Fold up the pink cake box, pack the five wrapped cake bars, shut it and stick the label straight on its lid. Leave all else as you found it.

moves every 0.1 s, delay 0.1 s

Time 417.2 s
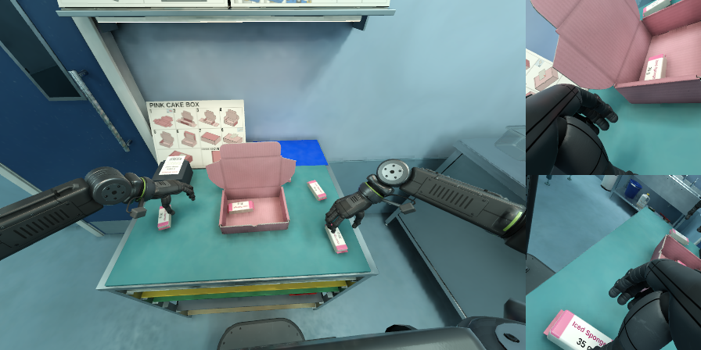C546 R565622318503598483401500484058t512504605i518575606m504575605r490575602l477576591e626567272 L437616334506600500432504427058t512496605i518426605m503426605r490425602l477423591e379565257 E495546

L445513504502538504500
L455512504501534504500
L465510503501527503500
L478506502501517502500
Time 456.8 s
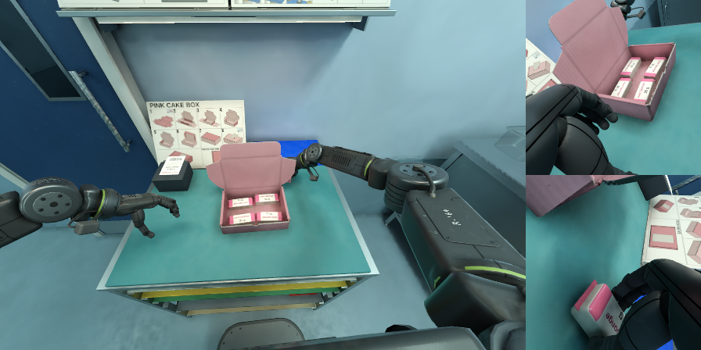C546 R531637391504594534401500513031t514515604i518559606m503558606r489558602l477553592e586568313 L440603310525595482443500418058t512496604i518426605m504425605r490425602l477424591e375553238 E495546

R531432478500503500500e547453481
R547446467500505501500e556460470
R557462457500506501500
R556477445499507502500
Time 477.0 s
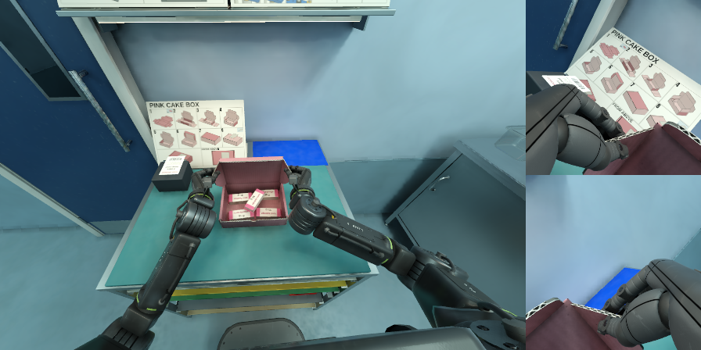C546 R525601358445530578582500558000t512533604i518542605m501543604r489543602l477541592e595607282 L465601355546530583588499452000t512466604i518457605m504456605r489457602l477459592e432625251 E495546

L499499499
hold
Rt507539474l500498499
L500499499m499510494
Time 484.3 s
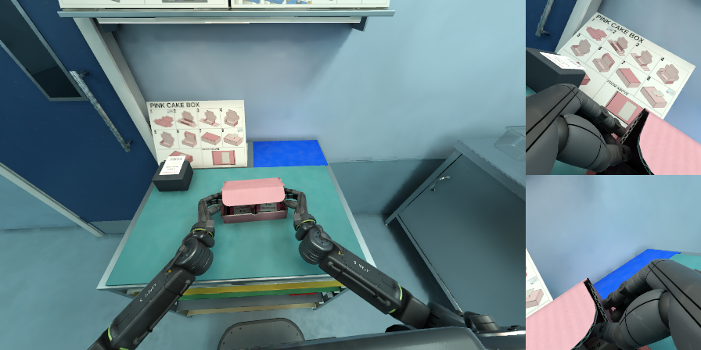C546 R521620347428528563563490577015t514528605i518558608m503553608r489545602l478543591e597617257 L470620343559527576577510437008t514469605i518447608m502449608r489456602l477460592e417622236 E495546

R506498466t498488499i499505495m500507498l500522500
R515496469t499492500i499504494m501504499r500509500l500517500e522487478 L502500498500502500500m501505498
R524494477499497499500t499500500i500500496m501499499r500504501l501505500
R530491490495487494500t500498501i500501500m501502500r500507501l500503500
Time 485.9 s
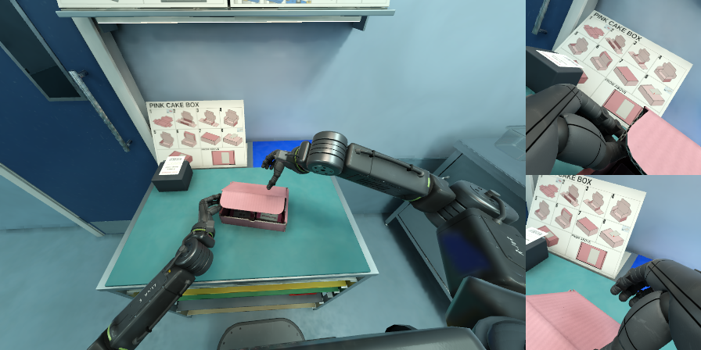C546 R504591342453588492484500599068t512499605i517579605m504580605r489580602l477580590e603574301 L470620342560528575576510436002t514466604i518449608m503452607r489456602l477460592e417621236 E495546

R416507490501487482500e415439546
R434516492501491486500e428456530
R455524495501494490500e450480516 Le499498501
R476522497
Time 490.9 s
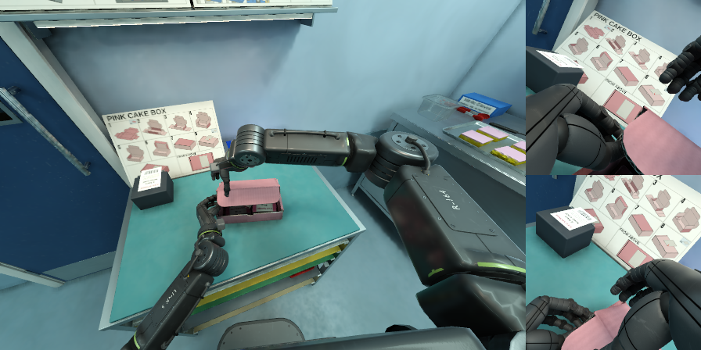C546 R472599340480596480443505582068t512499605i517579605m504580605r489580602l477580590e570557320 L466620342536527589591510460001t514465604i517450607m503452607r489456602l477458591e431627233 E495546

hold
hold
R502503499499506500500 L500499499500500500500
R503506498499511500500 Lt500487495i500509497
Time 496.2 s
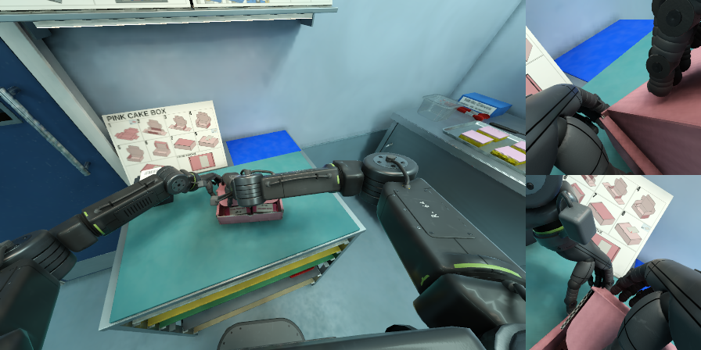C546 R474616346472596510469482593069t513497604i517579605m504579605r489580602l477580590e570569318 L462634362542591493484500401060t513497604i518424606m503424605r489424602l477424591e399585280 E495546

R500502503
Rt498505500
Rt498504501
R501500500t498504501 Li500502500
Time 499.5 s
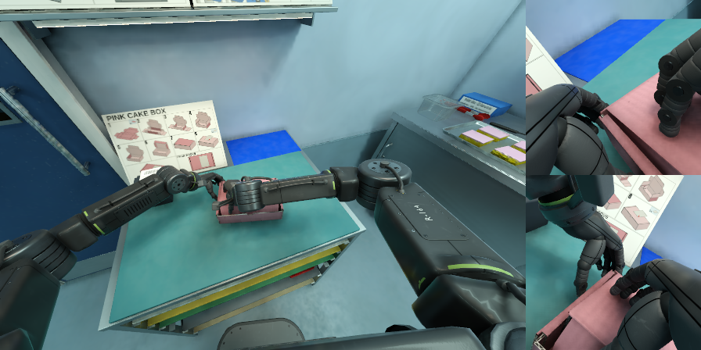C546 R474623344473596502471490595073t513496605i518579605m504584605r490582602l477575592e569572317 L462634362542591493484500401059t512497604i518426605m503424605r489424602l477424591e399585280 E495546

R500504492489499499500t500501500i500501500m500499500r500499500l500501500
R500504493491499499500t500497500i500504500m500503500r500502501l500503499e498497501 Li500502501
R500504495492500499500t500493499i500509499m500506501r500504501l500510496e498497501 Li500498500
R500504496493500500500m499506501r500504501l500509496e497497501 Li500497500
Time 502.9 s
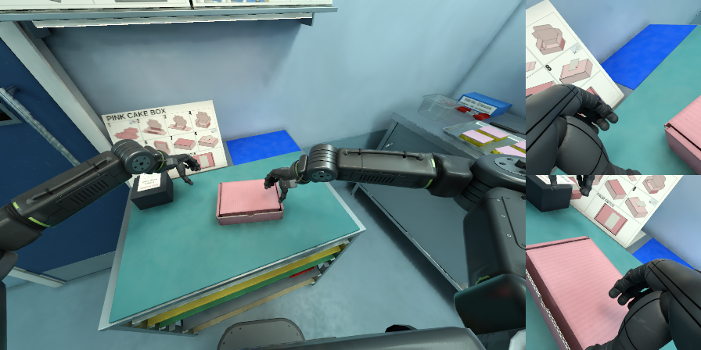C546 R519609341479596483439501579056t513506605i518574605m503574605r489575602l477577591e611557298 L443608360532595498494500400057t513495604i518426606m503426605r489425602l477423591e387570273 E495546

R570491499501484500500e536492457 L498495498500499501500
R556492499501487500500m500501500
R536495499501491500500
hold
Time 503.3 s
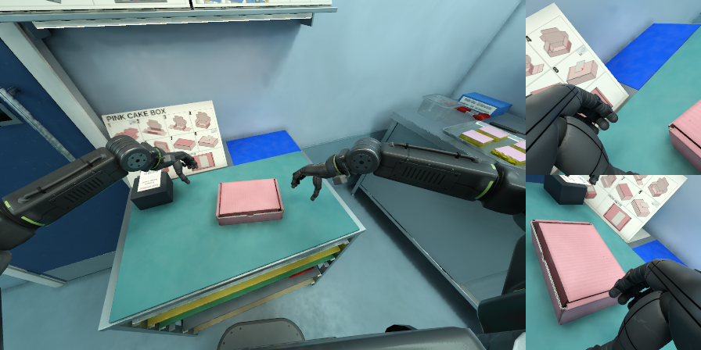C546 R539607341482597481428500569058t513505605i518575605m503575605r489575602l477577591e620555286 L442607359531595499495500400058t513496604i518425606m503426605r489425602l477423591e387570273 E495546

hold
hold
hold
R500499499
L497499500500499500500t500503500i500498500m500497500r500498500l500498499
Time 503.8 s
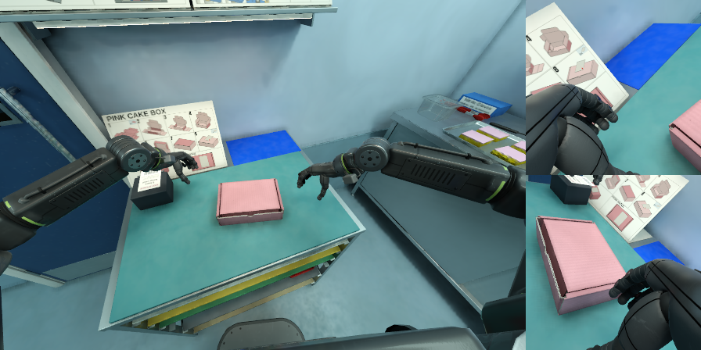C546 R541607341482597481427500568058t513504605i518575605m503575605r489575602l477577591e621555285 L442607359531595499495500400058t513496604i518425606m503426605r489425602l477423591e387570273 E495546

L478498508498495500500t500504500i500496500m500496500r500496500l500497499
L457498517496491499500
L440498524494487499500
L432499527493485499500
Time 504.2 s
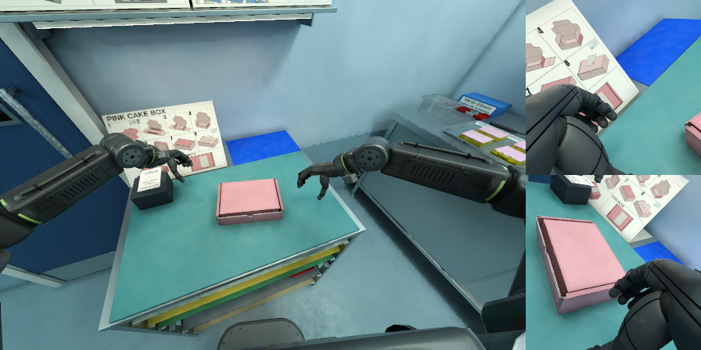C546 R541607341482597481427500568058t513504605i518575605m503575605r489575602l477577591e621555285 L435607363532595498500497400065t513499604i518422606m503422605r489421602l477420590e387569273 E495546

L429500529493484499500
L428502529493484500500
L429506529493484500500
L431509528494484500500
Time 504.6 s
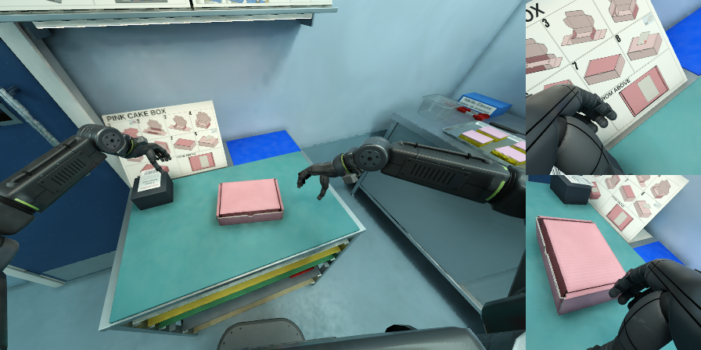C546 R541607341482597481427500568058t513504605i518575605m503575605r489575602l477577591e621555285 L410607373534594495519488403065t513499604i518422606m503422605r489421602l477420590e390568278 E495546

L441511524495486500500
L453510518496489500500
L470507510
L485503504499496501500
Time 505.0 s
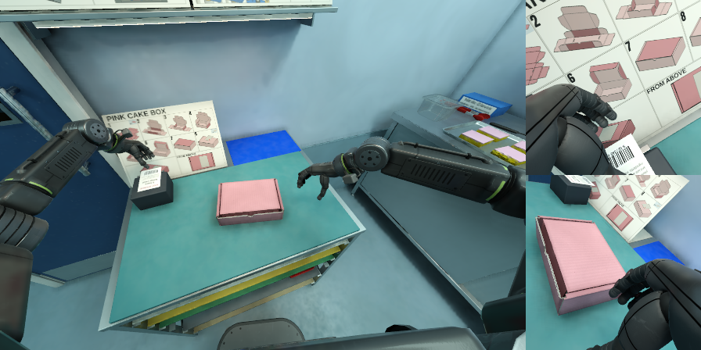C546 R541607341483597481427500568058t513504605i518575605m503575605r489575602l477577591e621555285 L394610379536593494530483406065t513499604i518422606m503422605r489421602l477420590e395567284 E495546

hold
hold
hold
hold
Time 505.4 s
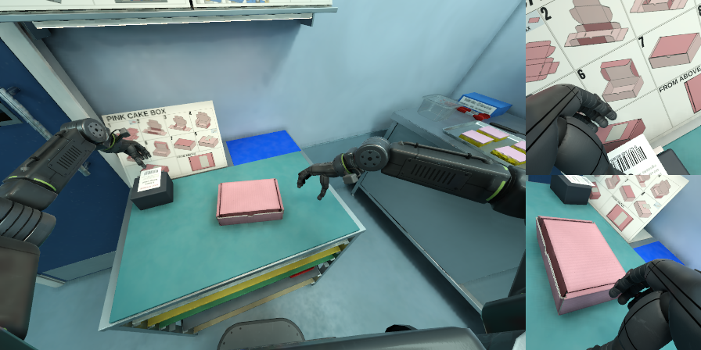C546 R541607341482597481427500568058t513504605i518575605m503575605r489575602l477577591e621555285 L392611380535593495532482407065t513499604i518422606m503422605r489421602l477420590e397567287 E495546

L500513499
L499527498
L500535497500499500500
L500534496e504511501
L501527496
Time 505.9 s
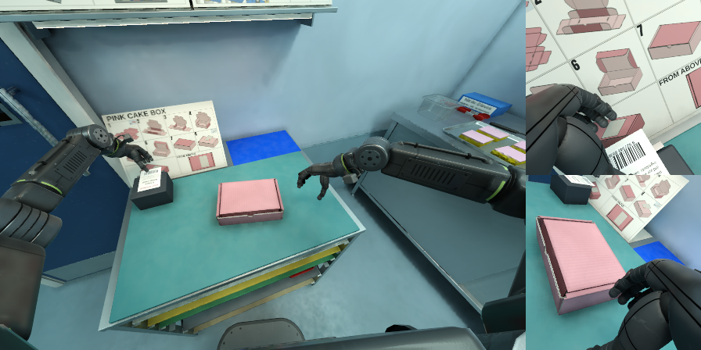C546 R541607341482597481427500568058t513504605i518575605m503575605r489575602l477577591e621555285 L392619380535593495533482407065t513499604i518422606m503422605r489421602l477420590e398571287 E495546

L501518495t500499500i500501500m500502500r500502500l500502501
L502509494t500495501m500501500
L503503492t500490501i500503500m500502500r500505500l500504502
L502499492t500495500m500504500
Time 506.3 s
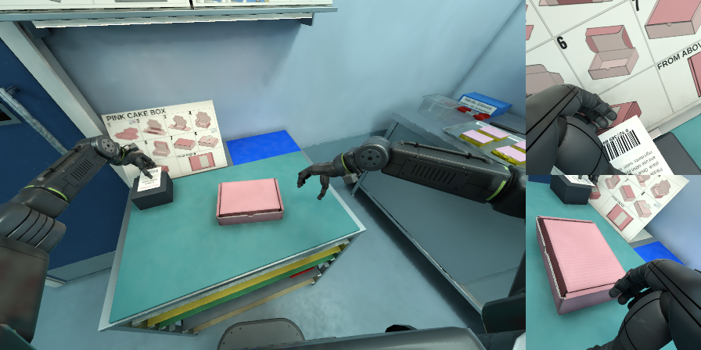C546 R541606341482597481427500568058t513504605i518575605m503575605r489575602l477577591e621555285 L392624379535594495533482407062t513497605i518422606m503423605r489422602l477422591e397572285 E495546

L502497494t500495500i500506500m500508500r500507500l500507501
L501496497t499492500i500510500m500512500r500510500l500511500
L500496500t500490500i500510500m500512500r500512500l500510500
L500496501t500491500i500496500m500512500r500512500l500498500
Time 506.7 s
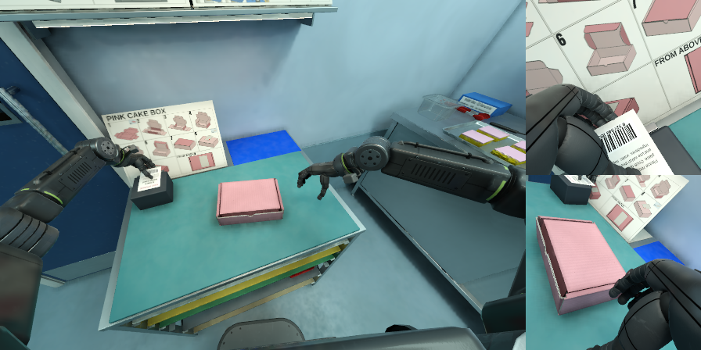C546 R541606341482597481427500568058t513504605i518575605m503575605r489575602l477577591e621555285 L392624378535594495533482407044t513489605i518431606m503433605r489432602l477431592e396572284 E495546

L499496503t500498500m500505500r500505500
L499498504t500497500m500505500r500506500
L498499505t500496500m500505500r500506500
Lt500494500i500498500m500505500
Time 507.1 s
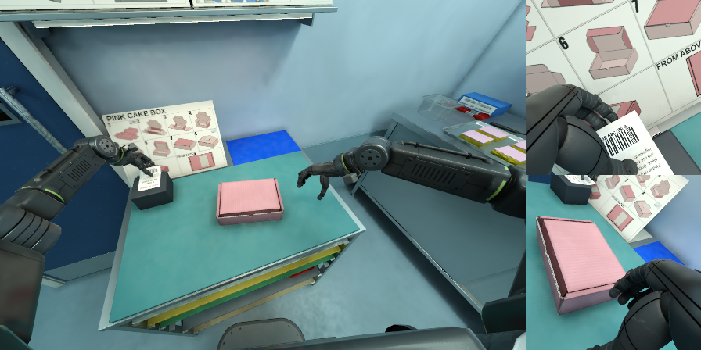C546 R541606341482597481427500568058t513504605i518575605m503575605r489575602l477577591e621555285 L392623379535593495533482407037t513483605i518424606m503442605r489442602l477426592e398571286 E495546

Lt500494500m500506500r500506500
Lt500495500m500506500r500506500
L501499499t500495500i500498500m500506500r500506500
Lt500495500m500506500r500506500
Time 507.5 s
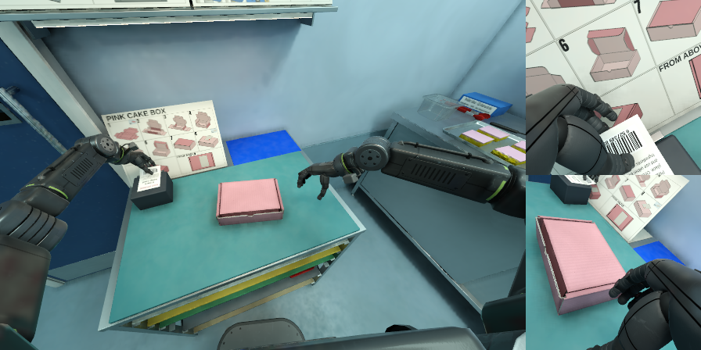C546 R541606341482597481427500568058t513504605i518575605m503575605r489575602l477577591e621555285 L391623380535593495533482407028t513476605i518423606m503448606r489448603l477426592e399571287 E495546

Lt500494500m500506500r500506500
Lt500499499i500498499m500506499r500506500
Lt500494498i499500500m500501499r500491500l500501500
Lt500490496i500503500m500502498r500486499
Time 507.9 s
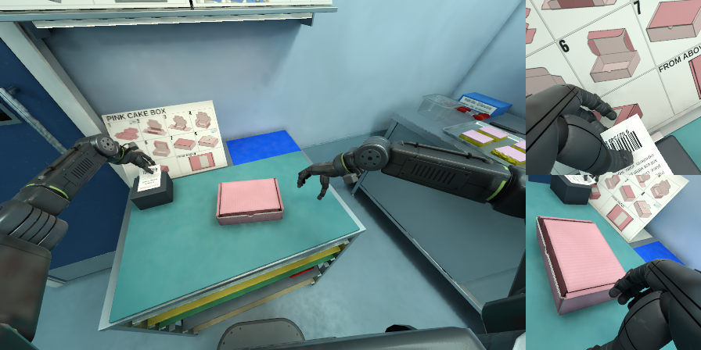C546 R541606341482597481427500568058t513504605i518575605m503575605r489575602l477577591e621555285 L391623380535593495533482407023t513474606i518421606m503454606r489456603l477426592e399571287 E495546

Lt500490497
Ll500501500
L500499499
L500497498m500501500
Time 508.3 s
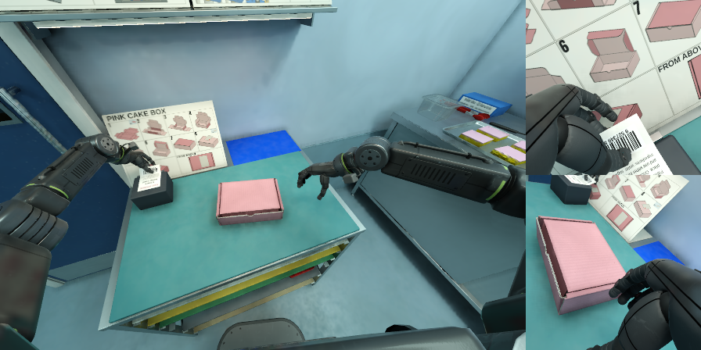C546 R541606341482597481427500568058t513504605i518575605m503575605r489575602l477577591e621555285 L392623380535593495533482407019t513471604i518424606m503455605r489442602l477428592e399571288 E495546

L501495496l500501500
L501494495
L502494495r500501500
L501494495t500497499i500502500m500502498l500501500
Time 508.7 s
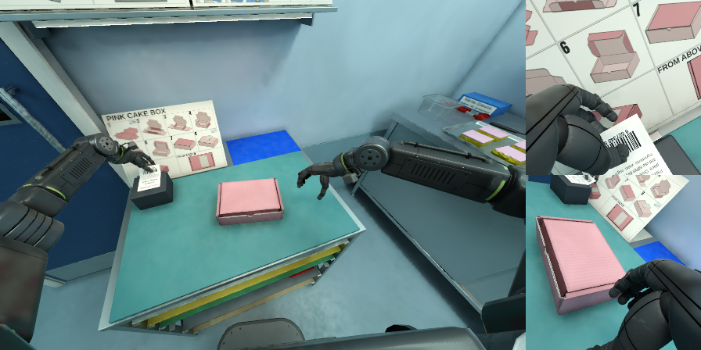C546 R541606341482597481427500568058t513504605i518575605m503575605r489575602l477577591e621555285 L392622379535593495533482407014t513466603i518424606m503455605r489442602l477429592e398571286 E495546

L501495496t500499500i500501500m500503499
hold
Ll500501500
Lt500498500
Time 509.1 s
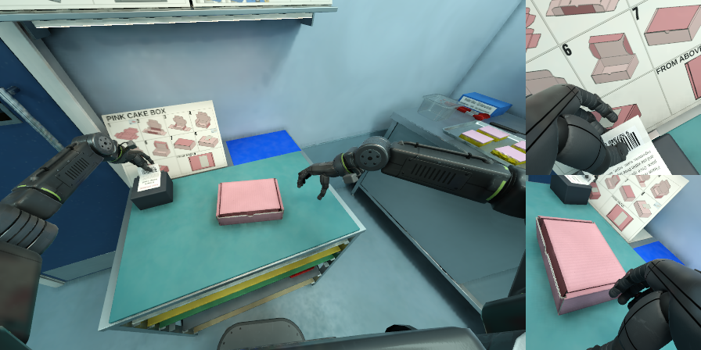C546 R541606341482597481427500568058t513504605i518575605m503575605r489575602l477577591e621555285 L392621378535594495533482407013t513466603i518425606m503456605r489443602l477430592e396570285 E495546

Li500501500
Lr500501500
Lt501497499m501503498l500501500
Li500501500
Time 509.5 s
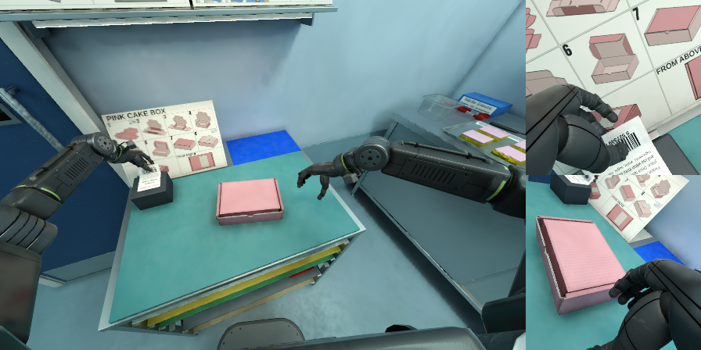C546 R541606341482597481427500568058t513504605i518575605m503575605r489575602l477577591e621555285 L392620378535593495533482407012t513465603i518426606m503456605r489443602l477431592e396570285 E495546

hold
Lt500498499
Lt500497499i500501500m500504498l500501500
Lt500496498i500502500
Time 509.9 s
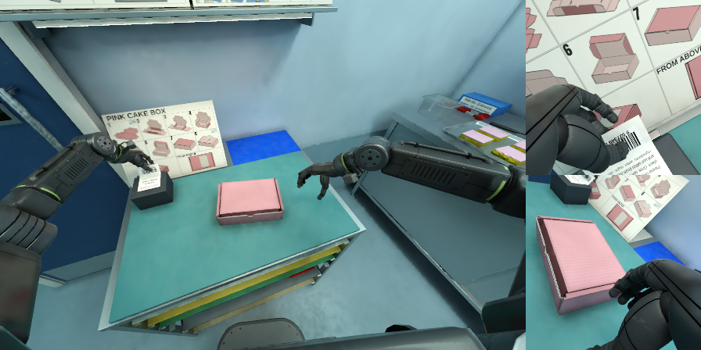C546 R541606341482597481427500568058t513504605i518575605m503575605r489575602l477577591e621555285 L392621378535593495533482407011t513465603i518426606m504456605r489444602l476431592e396570285 E495546

hold
Lt500496499m500505498
Ll501501500
hold
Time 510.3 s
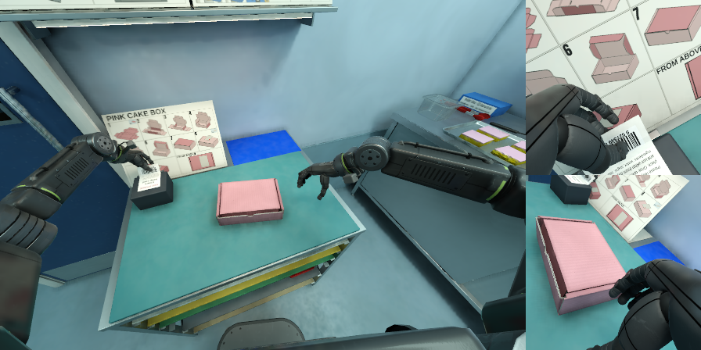C546 R541606341482597481427500568058t513504605i518575605m503575605r489575602l477577591e621555285 L392621378535593495533482407010t513465603i518428606m503456605r489444602l477432592e396570285 E495546

Lt500495499r500501500
Li500501500m500505498
Lr500502501
Lt500495498m501507497
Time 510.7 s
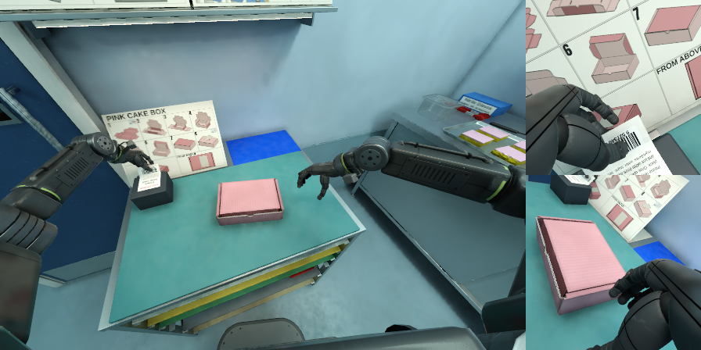C546 R541606341482597481427500568058t513504605i518575605m503575605r489575602l477577591e621555285 L392621378535593495533482407009t513464603i518429606m503456605r489445602l477433592e396570285 E495546

Li500501500
hold
Lt500494498i500501500
Lt500496499m500505498
Lt500499499m500502499
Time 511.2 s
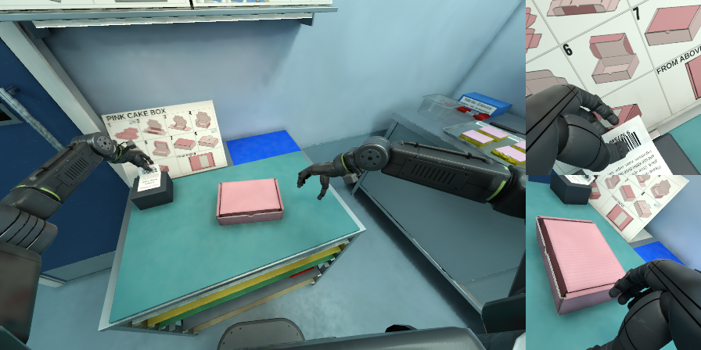C546 R541606341482597481427500568058t513504605i518575605m503575605r489575602l477577591e621555285 L392621378535593495533482407008t513464603i518430606m504456605r489446603l477433592e396570285 E495546

Lt500501500i500499500m500499500r500499500l500499500
Lt500501500i500498500r500498500l500498500
Lt500502500i500497500m500498500r500497500l500497500
Lt500503500i500497500m500497500r500497500l500497500
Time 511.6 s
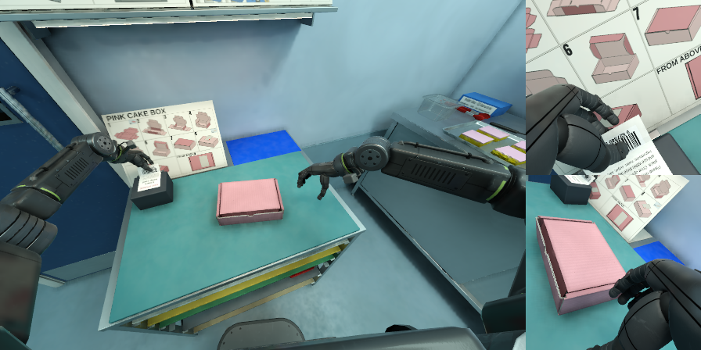C546 R541606341482597481427500568058t513504605i518575605m503575605r489575602l477577591e621555285 L392621378535593495533482407010t513465603i518429606m504455606r489445603l477432592e396570285 E495546

Li500499500l500499500
Li500501500m500498500l500502500
Li500503500l500504500
Li500504500l500504500
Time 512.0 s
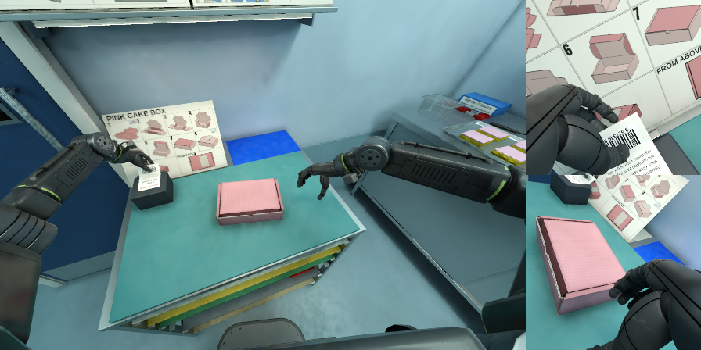C546 R541606341482597481427500568058t513504605i518575605m503575605r489575602l477577591e621555285 L392621378535593495533482407015t513468603i518427606m504452606r489442603l477431592e396570285 E495546

Li500505500l500504500
Li500505500l500504500
Li500505500l500505500
Li500504500l500505500
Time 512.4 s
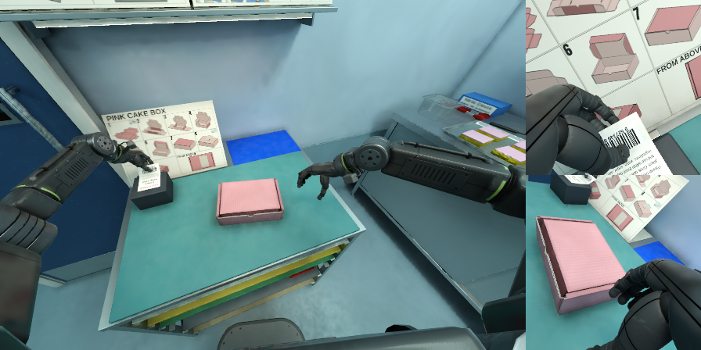C546 R541606341482597481427500568058t513504605i518575605m503575605r489575602l477577591e621555285 L392621378535593495533482407013t513468603i518432606m504452606r489442603l477436592e396570285 E495546

Li500504500
Li500504500
Li500505500
Li500505500
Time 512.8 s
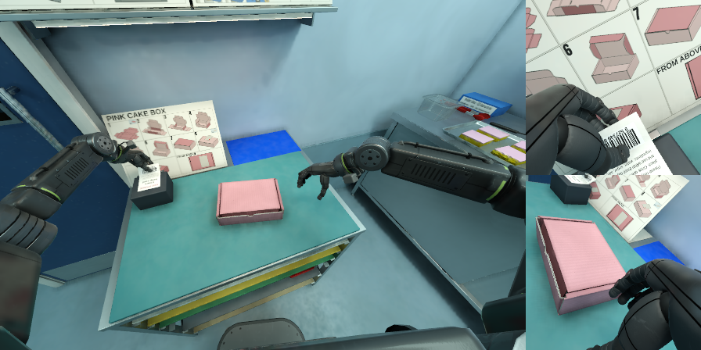C546 R541606341482597481427500568058t513504605i518575605m503575605r489575602l477577591e621555285 L392621378535593495533482407010t513468603i518438606m504452606r489442603l477441592e396570285 E495546

Li500505500m501500499
hold
hold
hold
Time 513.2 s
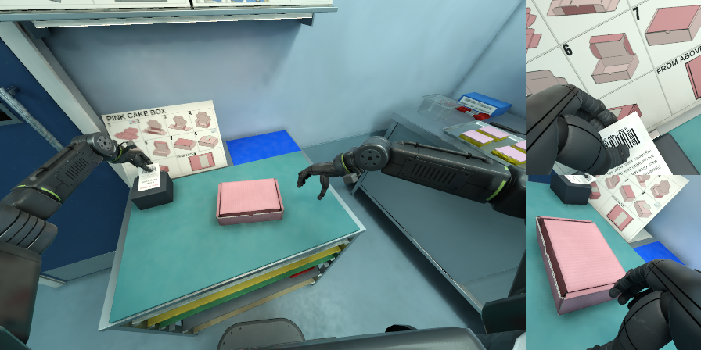C546 R541606341482597481427500568058t513504605i518575605m503575605r489575602l477577591e621555285 L392621378535594495533482407007t513468603i518444606m505452605r489442603l477441592e396570285 E495546

Lm500500501
hold
hold
hold
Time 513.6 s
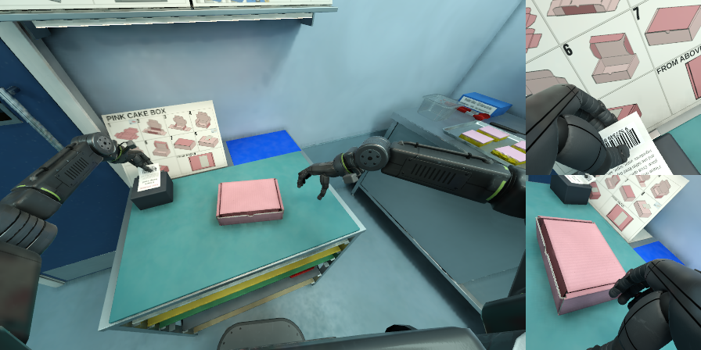C546 R541606341482597481427500568058t513504605i518575605m503575605r489575602l477577591e621555285 L392621378535594495533482407007t513468603i518444606m505452605r489442603l477441592e396570285 E495546

Lm499500500
hold
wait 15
Lt500503501i500502500r500502499l500501500
Lt499504501r500507499l500506500
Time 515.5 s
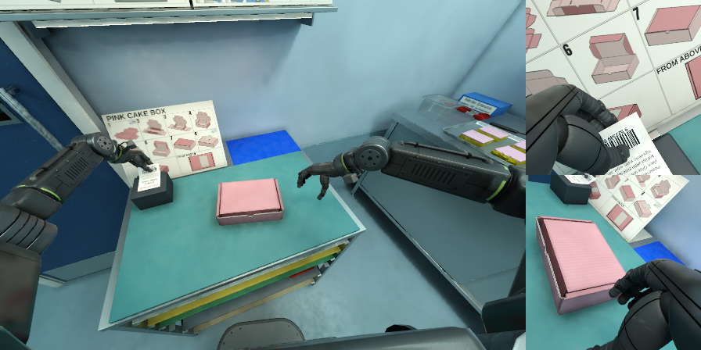C546 R541606341482597481427500568058t513504605i518575605m503575605r489575602l477577591e621555285 L392621378535594495533482407007t513468603i518444606m504452605r489442603l477441592e396570285 E495546

Li500505500m500496500r500506500l500506500
hold
Li500502499m500498500r500501500
Lt500497500m500505500r500505500l500505500
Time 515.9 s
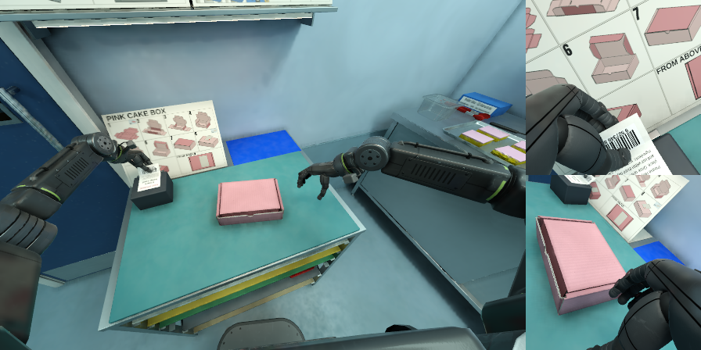C546 R541606341482597481427500568058t513504605i518575605m503575605r489575602l477577591e621555285 L392621378535594495533482407010t512471604i518449606m504449605r489448602l476447592e396570285 E495546

Li500499500m500505500r500505500l500505500
Lt500496500m500505500r500505500l501506500
Lt500496500i500499500m500505499r500506500l501506500
Li500499500m500501499
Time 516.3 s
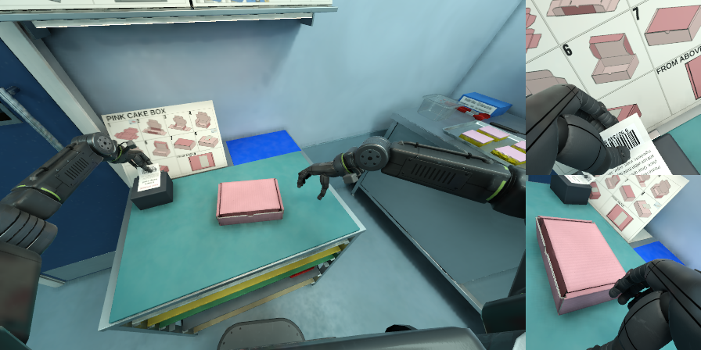C546 R541606341482597481427500568058t513504605i518575605m503575605r489575602l477577591e621555285 L392621378535594495533482407005t513468604i518448605m504454606r489454602l477452592e396570285 E495546

Lt500496500
Lt500498499i500501500m500501500
Lt501492497i500505499m500504499
Lt502487494i500508497m500507497r501501499l500499500
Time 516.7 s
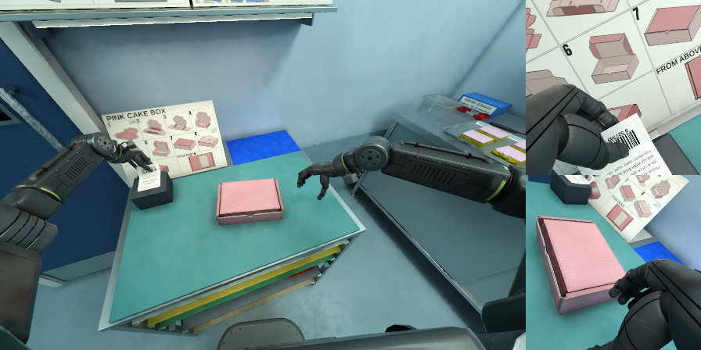C546 R541606341482597481427500568058t513504605i518575605m503575605r489575602l477577591e621555285 L392621378535593495533482407001t513465604i518448605m504455605r489457603l477456592e396570285 E495546

Lt502486494i500508497
Lt501487494m500508496r501503498l499500500
Lt501490496i499503499m501507497l500501500
Lt500493498i499502500m501506498
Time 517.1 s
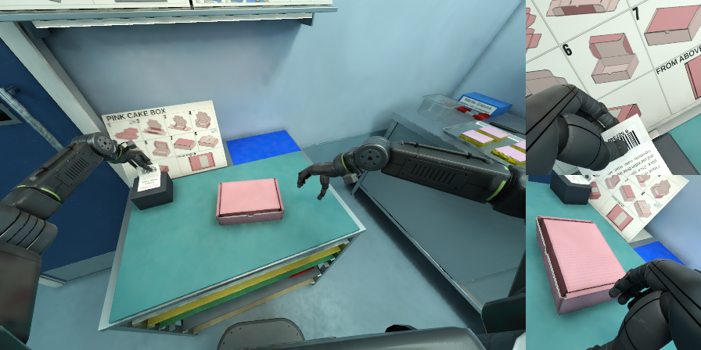C546 R541606341482597481427500568058t513504605i518575605m503575605r489575602l477577591e621555285 L392620378535593495533482407000t513463603i518452604m503456605r490457602l477456592e396570285 E495546

Lt500492497r500502499
Lt500490496i500503499m500506497
Lt500488495i500504498
Lt500487495i500505498m500507496
